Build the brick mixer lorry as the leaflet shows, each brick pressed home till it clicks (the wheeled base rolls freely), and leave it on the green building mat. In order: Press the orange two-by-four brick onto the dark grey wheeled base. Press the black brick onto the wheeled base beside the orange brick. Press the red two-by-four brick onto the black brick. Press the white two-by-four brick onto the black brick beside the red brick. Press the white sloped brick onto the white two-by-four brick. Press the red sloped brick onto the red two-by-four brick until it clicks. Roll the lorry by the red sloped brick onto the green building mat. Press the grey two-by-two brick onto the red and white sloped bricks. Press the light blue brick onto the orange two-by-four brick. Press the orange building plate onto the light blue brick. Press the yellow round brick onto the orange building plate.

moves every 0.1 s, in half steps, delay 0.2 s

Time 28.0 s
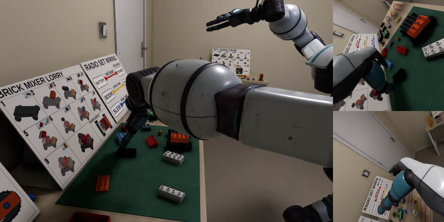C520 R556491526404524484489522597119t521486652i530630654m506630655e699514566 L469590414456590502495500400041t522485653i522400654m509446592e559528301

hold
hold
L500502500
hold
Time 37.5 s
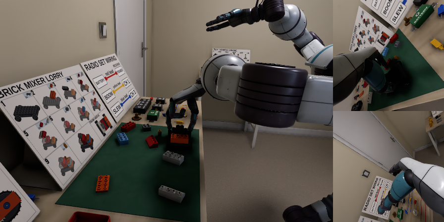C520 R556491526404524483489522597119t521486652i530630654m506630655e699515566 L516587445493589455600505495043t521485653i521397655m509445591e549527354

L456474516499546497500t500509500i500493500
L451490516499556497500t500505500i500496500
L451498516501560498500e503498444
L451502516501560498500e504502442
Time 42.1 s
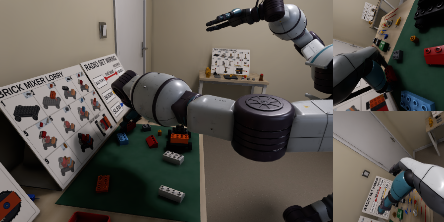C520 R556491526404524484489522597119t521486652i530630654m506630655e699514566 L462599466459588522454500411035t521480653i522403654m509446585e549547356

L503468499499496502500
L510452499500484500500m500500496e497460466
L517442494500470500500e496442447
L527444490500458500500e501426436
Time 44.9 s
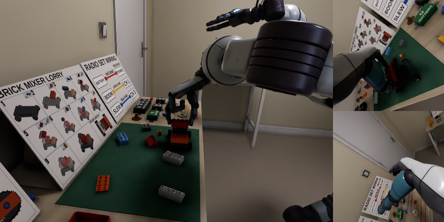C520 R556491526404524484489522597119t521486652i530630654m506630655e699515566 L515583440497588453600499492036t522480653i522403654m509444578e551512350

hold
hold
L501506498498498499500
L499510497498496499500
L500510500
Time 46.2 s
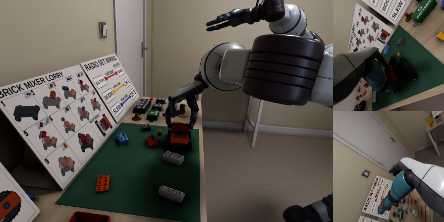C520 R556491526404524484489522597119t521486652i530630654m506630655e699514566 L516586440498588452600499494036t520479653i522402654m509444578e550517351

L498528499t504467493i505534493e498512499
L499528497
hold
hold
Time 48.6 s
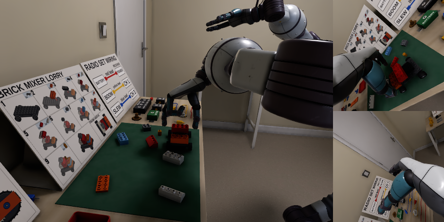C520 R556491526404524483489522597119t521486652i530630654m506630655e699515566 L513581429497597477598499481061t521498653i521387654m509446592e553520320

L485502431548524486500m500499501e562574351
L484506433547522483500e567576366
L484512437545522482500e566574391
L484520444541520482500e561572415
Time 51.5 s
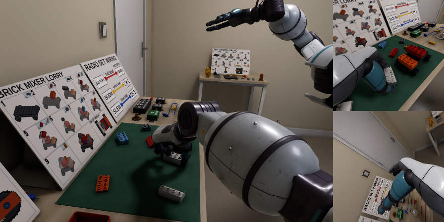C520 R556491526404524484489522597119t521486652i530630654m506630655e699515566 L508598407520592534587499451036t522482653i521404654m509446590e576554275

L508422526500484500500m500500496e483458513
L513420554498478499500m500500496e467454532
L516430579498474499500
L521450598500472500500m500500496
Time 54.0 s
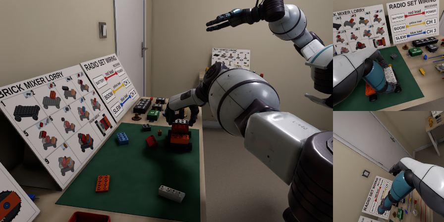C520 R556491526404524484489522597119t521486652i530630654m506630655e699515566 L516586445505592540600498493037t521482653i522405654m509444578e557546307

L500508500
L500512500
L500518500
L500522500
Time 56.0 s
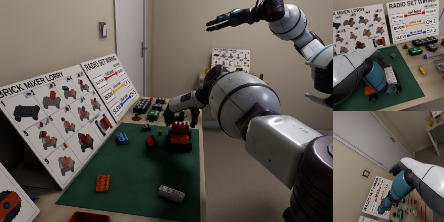C520 R556491526404524484489522597119t521486652i530630654m506630655e699514566 L516586445504591540600499492056t522494653i521390655m509444586e557547307

L495468458500504500500m500501505e515478458
L489478420500508500500e533484424
L485488391500512500500e551494398
L486496381500516500500e562500395
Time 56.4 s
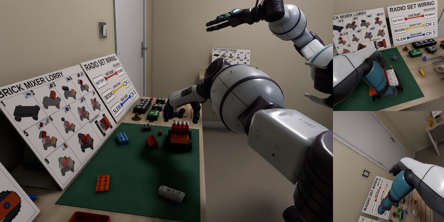C520 R556491526404524483489522597119t521486652i530630654m506630655e699515566 L515580439505591540600499490061t522497653i521387655m509445592e560543298

L486500378501518498500e569500394
L483500379499518497500e571500403
L483500379498518499500e572500412
L483500379500520500500e572500421
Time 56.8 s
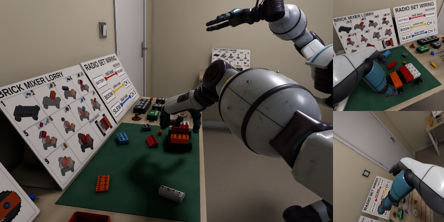C520 R556491526404524483489522597119t521486652i530630654m506630655e699515566 L512579414510591539598499479061t522497653i521387655m509445593e574543276

L484502377501520498500e569502429
L485502380501518498500e566504439
L485508387501516498500e559508451
L487522400498514499500e551514460
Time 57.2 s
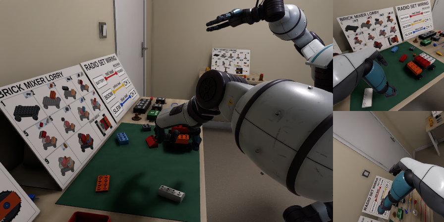C520 R556491526404524483489522597119t521486652i530630654m506630655e699515566 L508579387515591538594499465061t522497653i521387655m509445593e590543260

L491540428498510499500e536520475
L493552457e521522487
L497548482e510518494
L499536495500502500500e503512499
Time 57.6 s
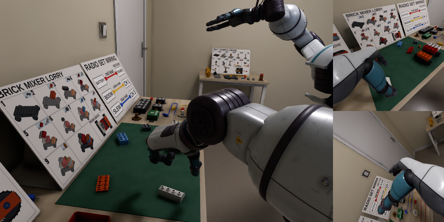C520 R556491526404524483489522597119t521486652i530630654m506630655e699514566 L506587367519591536590499456061t522497653i521387655m509445593e598547253

L499520502500502500500
L499508502
hold
hold
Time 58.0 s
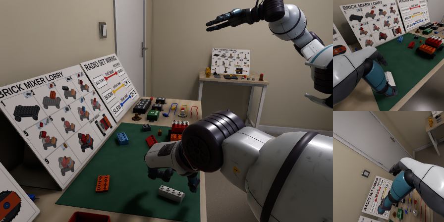C520 R556491526404524484489522597119t521486652i530630654m506630655e699515566 L506592367519591536590499455061t522497653i521387655m509445593e598549253

hold
L502514501t499497500i500503500
L502528501t499496500i500505500
L503532499t499496500
L501526498t500496500i500505500
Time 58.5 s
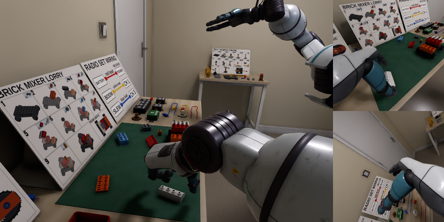C520 R556491526404524484489522597119t521486652i530630654m506630655e699515566 L506594367519591536590499455059t521496653i521388655m509445593e599550253

L500520500t500496500i500505500
L499516502t500496500i500505500
L500508500498498499500t500496500i500505500
Li500505500
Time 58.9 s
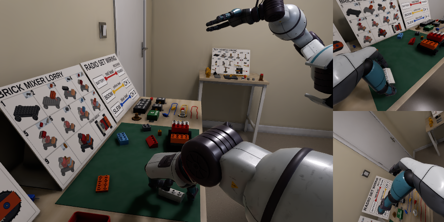C520 R556491526404524483489522597119t521486652i530630654m506630655e699515566 L506600367519591536590499456050t521491653i521395655m509445593e599553253

Lt500496500
L500506500500500500500t500496500i500505500
Lt500496500i500505500
Lt500496500i500505500
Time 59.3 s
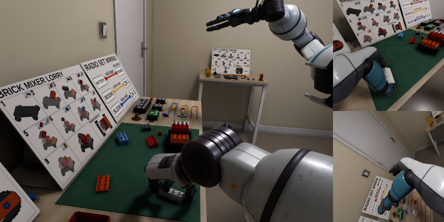C520 R556491526404524483489522597119t521486652i530630654m506630655e699515566 L506600367519592536590499456045t522488653i521399655m509445593e599552253

Lt500495500i500505500
Li500505500
Lt499496500i500505500
L503504499t499496500i500505500
Lt499500500i500501500
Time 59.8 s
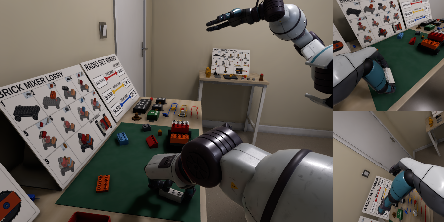C520 R556491526404524484489522597119t521486652i530630654m506630655e699515566 L506600367518592536590499456041t522485653i521401655m509445593e599552253

L500500500t500489499i501512499m500500498
L500488500t501477497i503524496m500501496
L501472503t503467493i505533492
L501444510500498500500m500500496e493472500
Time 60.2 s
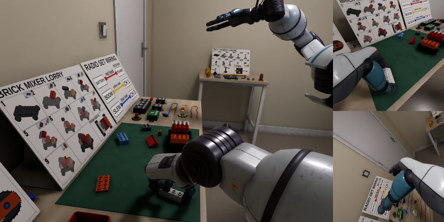C520 R556491526404524484489522597119t521486652i530630654m506630655e699515566 L506599367519592535590498456038t522483653i521404655m509445592e599552253

L503422523500496500500t502465493i505533492m500500496e485462505
L507416548500490500500m500500496e471460518
L510424578500486500500m500500496e458464529
L512444598500484500500e445470542
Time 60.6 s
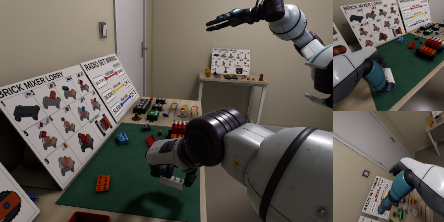C520 R556491526404524484489522597119t521486652i530630654m506630655e699515566 L506586370518591536591499459036t522482653i522405655m509446586e596545255

L514462610500484500500m500500496e440478551
L514478615500484500500e434484561
L516488616499484502500e432488569
L515498618499484502500t503465493m500499498e430492575
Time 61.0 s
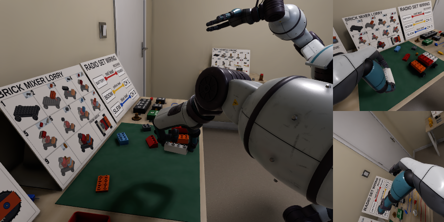C520 R556491526404524484489522597119t521486652i530630654m506630655e699514566 L509574396513591538596498471036t521482653i522405655m509446581e583540266

L515498618502486501500e431494587
L515500618500486500500e433496591
L516498616500484500500e436494597
L515500609499486502500e443494597
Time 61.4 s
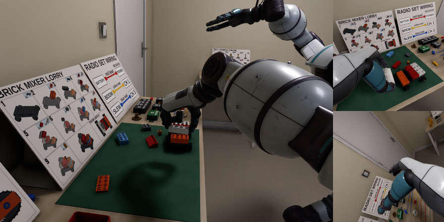C520 R556491526404524484489522597119t521486652i530630654m506630655e699514566 L512574418509591539598498481037t522482653i522405655m509445579e568538285

L512502598501488503500e453494593
L511510580502492501500e465500575
L509518561500496500500
L504522533
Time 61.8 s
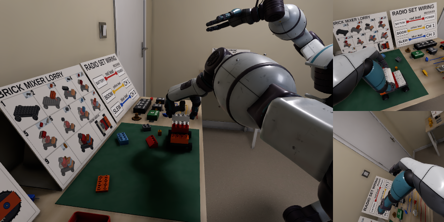C520 R556491526404524484489522597119t521486652i530630654m506630655e699514566 L516574441505592540600498491037t522482653i522405655m509445579e558538304

L503524511
L500516500
hold
hold
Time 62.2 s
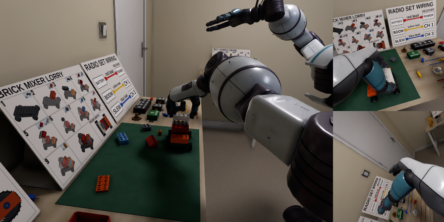C520 R556491526404524484489522597119t521486652i530630654m506630655e699514566 L516579447505592540600498492037t522482653i522405655m509445579e556540309

L500500500
Lt504465492m500499499
hold
hold
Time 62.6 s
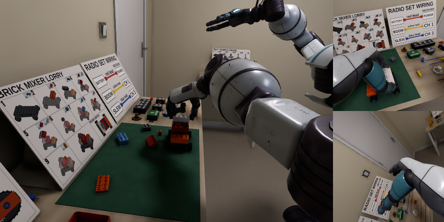C520 R556491526404524484489522597119t521486652i530630654m506630655e699514566 L516580447505592540600498492037t522482653i522405655m509445579e556540308

L498504499500498500500
L497508501498498499500
L497508501
hold
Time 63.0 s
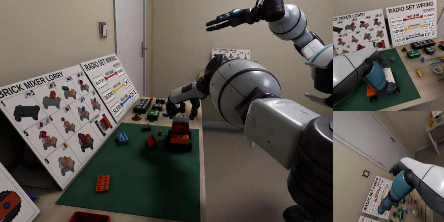C520 R556491526404524484489522597119t521486652i530630654m506630655e699514566 L516580447505592540600498493037t523482653i522405655m509444578e556541309

L500504500
L500504500
L500504500
hold
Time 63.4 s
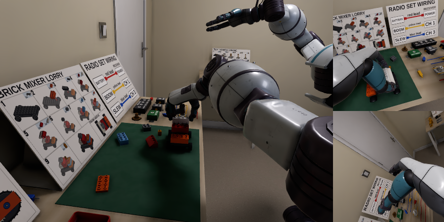C520 R556491526404524484489522597119t521486652i530630654m506630655e699514566 L516581447505592539600498493037t523482653i522405655m509444578e556541309

hold
hold
L500506500500498500500
L500510500
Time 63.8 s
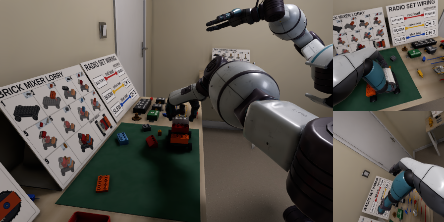C520 R556491526404524484489522597119t521486652i530630654m506630655e699514566 L516581447505592539600498493037t523482653i522405655m509444578e556541309

L500514500
L499518502
L499522502
L499524502
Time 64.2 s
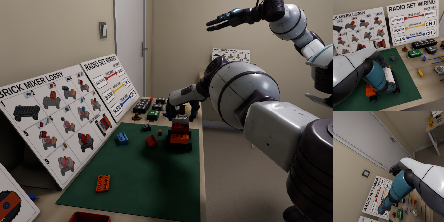C520 R556491526404524484489522597119t521486652i530630654m506630655e699514566 L516582447504592540600499493037t523481653i522405655m509444578e556542309

Lt501466493i504534492
hold
hold
hold
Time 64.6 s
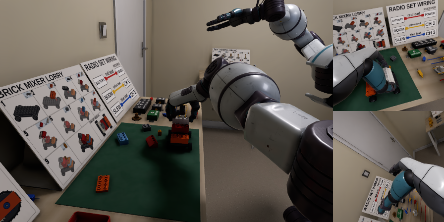C520 R557491526404524484489522597119t521486652i530630654m506630655e699514566 L516582447504592540600499493037t523482653i522405655m509444578e556542309

L500524500e499502502
hold
hold
L499522502
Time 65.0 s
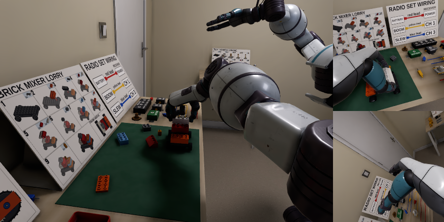C520 R556491526404524484489522597119t521486652i530630654m506630655e699515566 L516582447504592540600499493037t523482653i522405655m509444578e556542309

hold
hold
L500516500500500500500t501474496i503526495
L500508500t500491499i501509499
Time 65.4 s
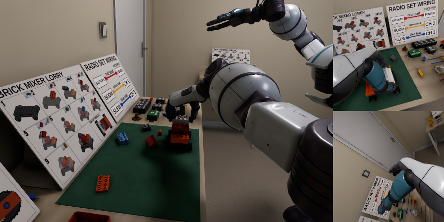C520 R557491526404524484489522597119t521486652i530630654m506630655e699515566 L516582447504592540600499493037t523482653i522405655m509444578e556542309

L500504500t500501500i500499500
L500502500
L500500500
Lt500500499i500499500
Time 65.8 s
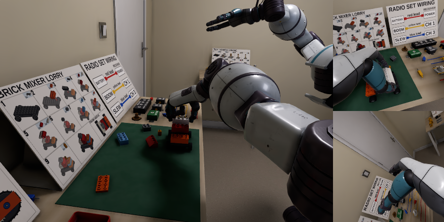C520 R556491526404524484489522597119t521486652i530630654m506630655e699515566 L516582447504592540600499493040t523484653i522403655m509444578e556542308

Lt500502500i500498500
L500496500t500506500i500494500m500501504
L500486500t499505500m500502509
L502476501t498502500i499497500m500501510
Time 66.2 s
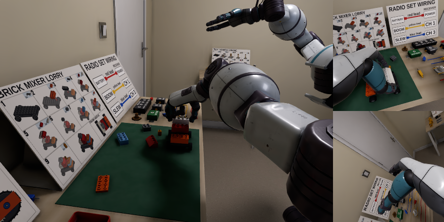C520 R556491526404524484489522597119t521486652i530630654m506630655e699515566 L516582447504592540600499493046t523488653i522398655m509445581e556542309

L504468500t498499500m500500508
L511464497m500500506e501474494
L531476490500502500500e505480487
L550492485t500499500e508494479
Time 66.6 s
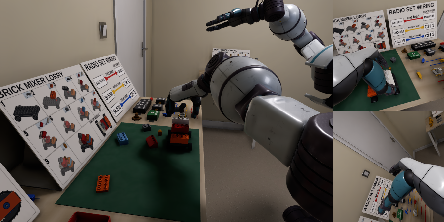C520 R556491526404524483489522597119t521486652i530630654m506630655e699515566 L518575446504592540600499493046t521488653i521397655m509446591e556538308

L549502487500502500500e506502485
L535506492e504504489
L518510497e502504497
L505514499e501506498
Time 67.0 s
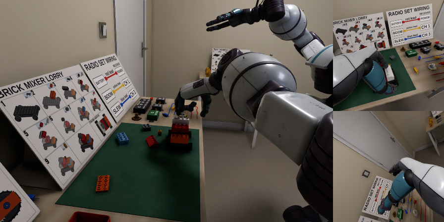C520 R556491526404524483489522597119t521486652i530630654m506630655e699515566 L527575444504592540600499492046t521488653i521397655m509446592e557538305

L500514500
L498514499
L500516500
L499520502
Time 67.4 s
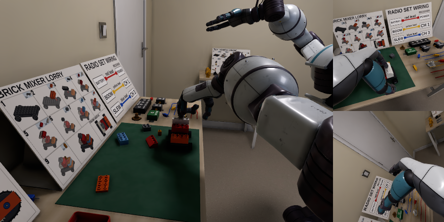C520 R556491526404524484489522597119t521486652i530630654m506630655e699515566 L527577444504592540600499492045t521488653i522398655m509446592e558539304

L499526502
L499528502i499498500
L497528501
L497528501i498498500
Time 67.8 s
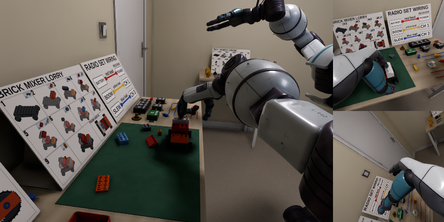C520 R557491526404524484489522597119t521486652i530630654m506630655e699514566 L527578444501591541600502492045t521487653i523398654m509446592e558540304

hold
Li497497500
L497526501t500501500i497496500
L497518501499500495500t500504500i496492500
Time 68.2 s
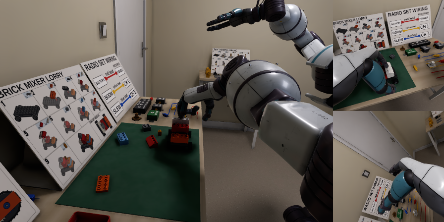C520 R557491526404524484489522597119t521486652i530630654m506630655e699515566 L527578444500591541600503492045t521487653i523398654m509446592e558541304

L498510499501500498500t500508500i496487500
L498502499501500498500t500509500i497484500
L496492500i498483499e499486502
L495480501i499486498e498476503
